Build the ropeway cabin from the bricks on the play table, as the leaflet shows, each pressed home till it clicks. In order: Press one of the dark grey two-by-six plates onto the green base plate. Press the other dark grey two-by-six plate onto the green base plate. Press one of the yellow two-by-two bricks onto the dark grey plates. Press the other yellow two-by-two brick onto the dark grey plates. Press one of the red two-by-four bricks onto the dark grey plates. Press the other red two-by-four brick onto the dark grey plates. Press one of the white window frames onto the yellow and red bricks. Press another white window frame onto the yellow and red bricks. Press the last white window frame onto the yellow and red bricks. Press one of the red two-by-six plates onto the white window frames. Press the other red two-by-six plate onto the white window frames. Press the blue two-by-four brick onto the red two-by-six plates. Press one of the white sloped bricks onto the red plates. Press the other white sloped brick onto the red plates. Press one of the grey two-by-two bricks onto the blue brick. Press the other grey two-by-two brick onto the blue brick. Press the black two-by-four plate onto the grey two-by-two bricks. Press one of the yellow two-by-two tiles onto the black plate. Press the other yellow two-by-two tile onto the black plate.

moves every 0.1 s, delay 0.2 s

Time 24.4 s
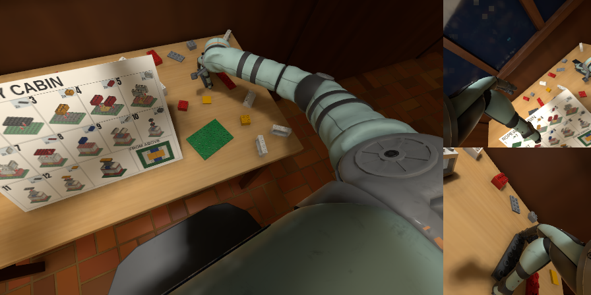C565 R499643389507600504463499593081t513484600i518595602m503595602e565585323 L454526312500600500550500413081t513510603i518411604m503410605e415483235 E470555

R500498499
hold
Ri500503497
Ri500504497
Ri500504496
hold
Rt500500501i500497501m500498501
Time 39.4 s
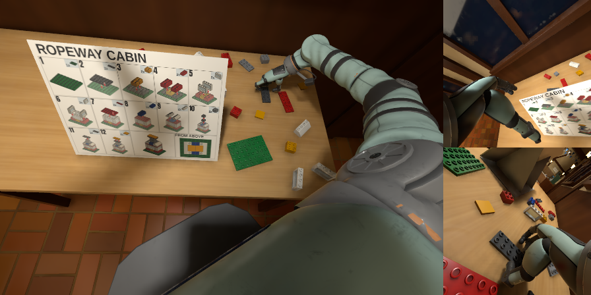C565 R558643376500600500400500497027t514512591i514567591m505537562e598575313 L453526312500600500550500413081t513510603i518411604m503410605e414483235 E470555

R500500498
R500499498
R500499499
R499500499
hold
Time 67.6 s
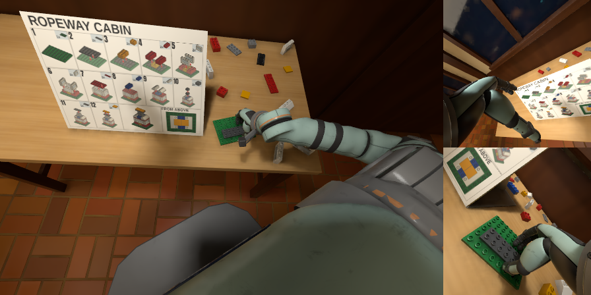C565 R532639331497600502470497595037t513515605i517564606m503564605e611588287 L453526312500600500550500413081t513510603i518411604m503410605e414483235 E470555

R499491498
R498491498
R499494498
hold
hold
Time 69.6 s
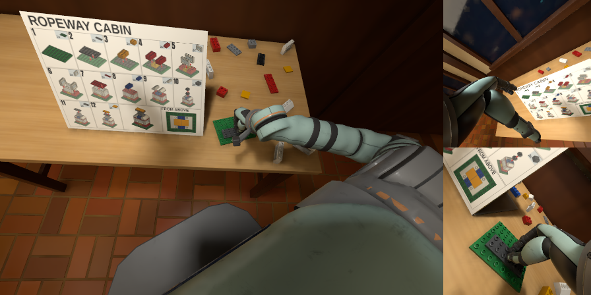C565 R528636329500600500470500595000t513533605i517544606m503545606e608591289 L453526312500600500550500413081t513510603i518411604m503410605e414483235 E470555

R500500499t504532482i497477488m501489494
R500500499t505532481i497476487m501490494
R500501499
Rt505521488i498485492m501493496
R500500500t504511496i499494497m502496499
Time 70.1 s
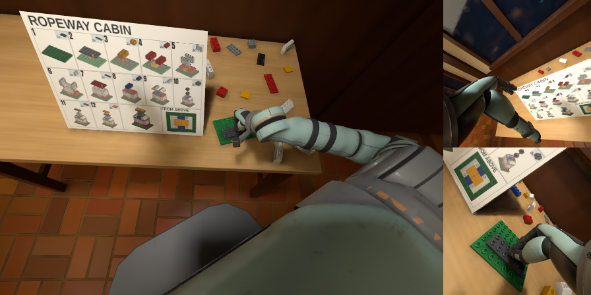C565 R528638329500600500470500595000t510541602i518538604m502541604e608591289 L453526312500600500550500413081t513510603i518411604m503410605e414483235 E470555

R500500500t504513494i499492496m502496498
R499501499t505517491i498489494m501494497
R499502499t505521489i498486492m501493496
R499502499t506525485i499483490m501491495
R500503499t506526483i497482489m502491495
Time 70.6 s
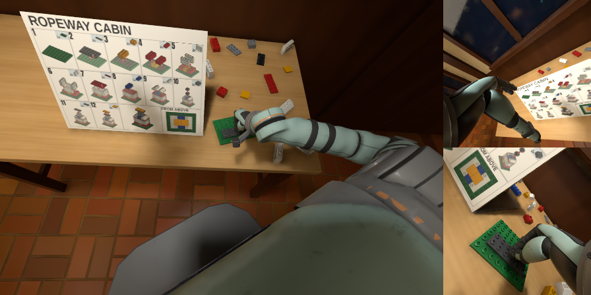C565 R528638330500600501470499595000t511542602i517538604m503541604e608592289 L453526312500600500550500413081t513510603i518411604m503410605e414484235 E470555

R500504499t506527482m501490495
R500505499
R500504499t506523486i497483490m502492496
R500505499t505519490i498486493m501493497
R500506499t504514493i498489495m501495498
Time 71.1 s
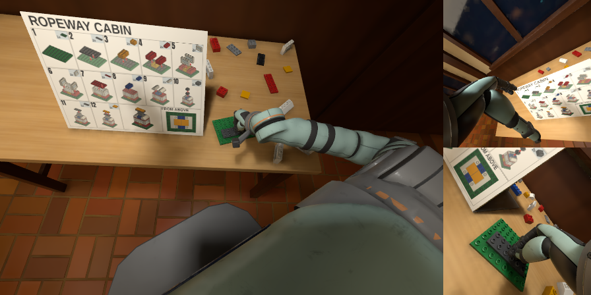C565 R529639330500600501470499595000t511543602i518537603m503540604e608592289 L453526312500600500550500413081t513510603i518411604m503410605e414484236 E470555

R500499500500500500500t504510496i499493496m502497499
R500499499t503505498i499495498m501498500
Rt502501500i500497499m500499500
hold
hold
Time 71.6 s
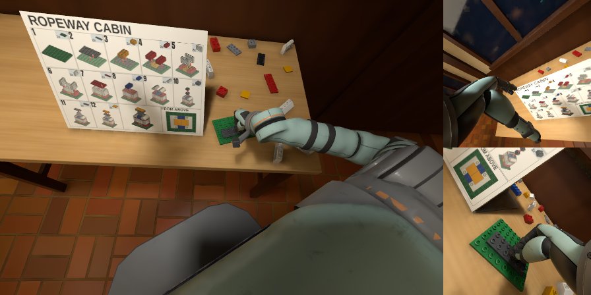C565 R529639330500600501470499595000t511542602i517538604m503540604e608592288 L453526312500600500550500413081t513510603i518411604m503410605e414484235 E470555

hold
Rm501499500
R500502499499500500500
R500505498
R500507498
R500509498
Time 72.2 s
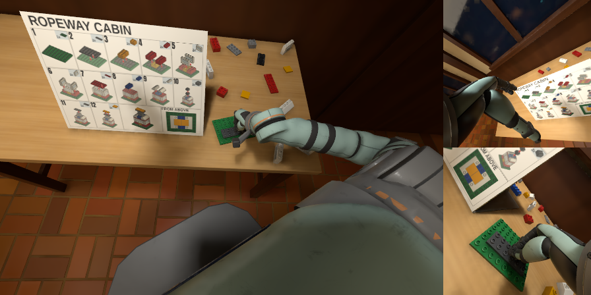C565 R529639330500600501470499595000t512542603i518538604m503540604e608592288 L453526312500600500550500413081t513510603i518411604m503410605e414484235 E470555

R500510498
hold
R500510498
hold
hold
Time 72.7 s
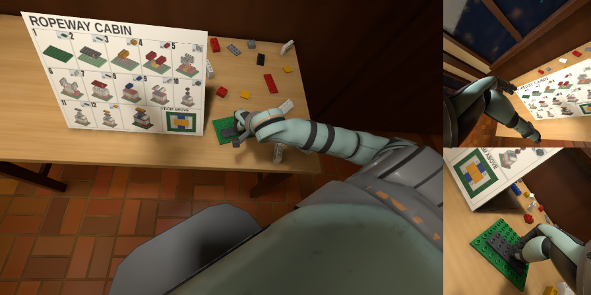C565 R528639330499600501470499595000t512542603i518538604m504540604e608592289 L453526312500600500550500413081t513510603i518411604m503410605e414484236 E470555

R500510498
hold
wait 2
R500502499499500500500
R500503498
R499498498
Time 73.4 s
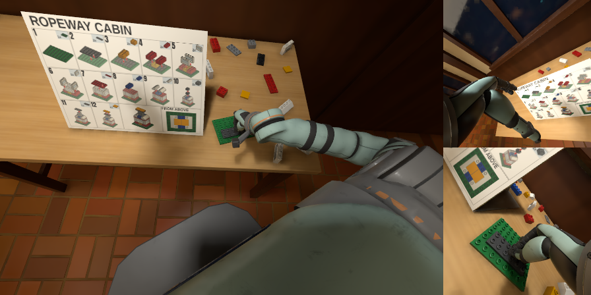C565 R528640331500600501470499595000t512542603i518538604m504540604e608592289 L453526312500600500550500413081t513510603i518411604m503410605e414484237 E470555

R499492498
R499488499
R500486498t501497501i499502500m500501500
hold
R500496499
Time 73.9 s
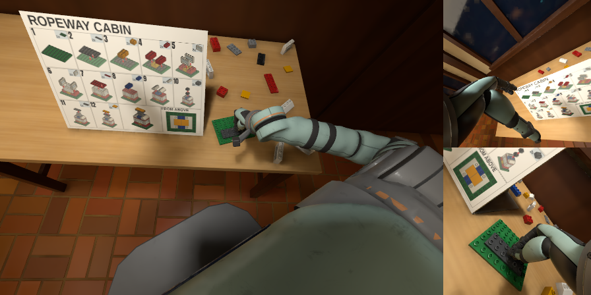C565 R528637329500600500470500595000t512542603i518538604m504540605e608592288 L453526312500600500550500413081t513510603i518411604m503410605e415483235 E470555

Rt502500500i500499500m500499500
Rt502502499i500498499
Rt502503499
Rt502501500
Rt503509496i499493497m501496498
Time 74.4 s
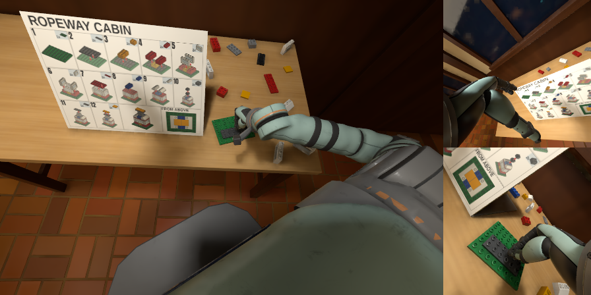C565 R528635329500600500470500595000t511542603i518539605m503541605e608591289 L453526312500600500550500413081t513510603i518411604m503410605e414483235 E470555

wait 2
Rt501500501i498499500m500499500
Rt501501500
Rt501500501i498500500
Rt501495501i499502500m500501500
Rt502501499i499497499m500499499
Rt501498501i499499500
Rt502506498i499495498m500497499
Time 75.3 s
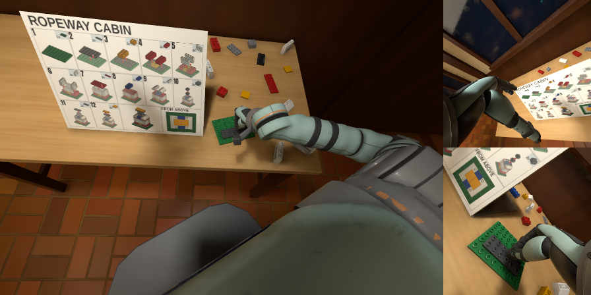C565 R528635329499600500470500595000t511542603i518540605m503541605e608591289 L453526312500600500550500413081t513510603i518411604m503410605e414483235 E470555

Rt503508497i499494497m500497498
Rt502502499i500497499m500498499
Rt502500500i500499500m501499500
Rt502499500m501500500
Rt502498501i499500500
Rt502500500i499499499
Rt502507498i499495498m500497499
Rt503514493i499489495m500494497
Rt504518490i498486493m501492496
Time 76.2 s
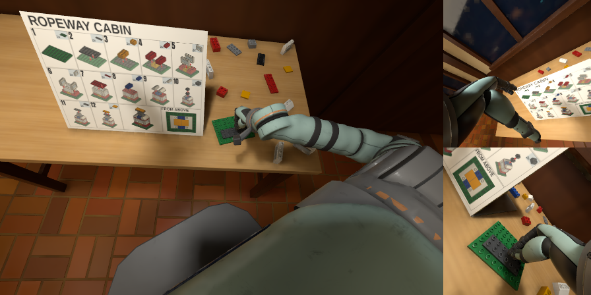C565 R528635329499600500470500595000t511542603i518540605m503541605e608591289 L453526312500600500550500413081t513510603i518411604m503410605e414483235 E470555

Rt503507497i500493497m501496498
Rt505513494i500490495m501494497
Rt504516492i499489494
Rt501499500i498501500m500499499
Rt501495502i498504502m501500500
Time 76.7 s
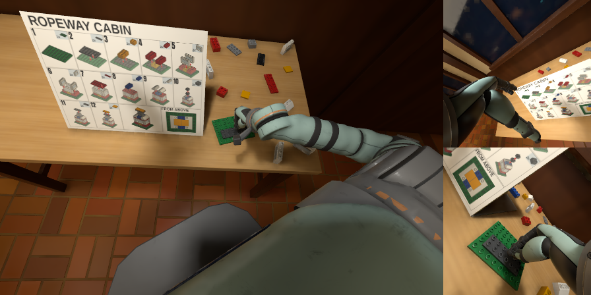C565 R528635329499600500470500595000t512543602i520537604m503541605e608591289 L453526312500600500550500413081t513510603i518411604m503410605e414483235 E470555

Rt504518491i498488494m501492496
Rt506524485i498482490m501490494
Rt504516492i498488494m501493496
Rt503509496i499493497m501495498
Rt503513493i498489495m501493497
